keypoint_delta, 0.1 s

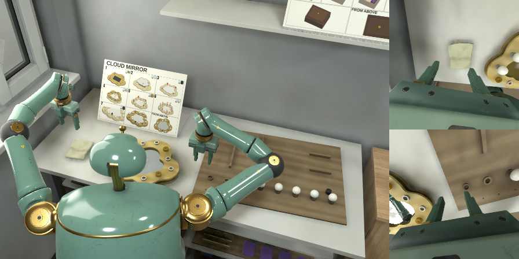R 56 1064 1067, 0 100 1, 94 1 -33, 47. L -518 1022 1227, 1 100 0, 92 -1 -40, 70. Base. Camera 1163, 1 65 76, 100 -2 0

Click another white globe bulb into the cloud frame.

R547502485502501498502500498 L500500500 B500500500
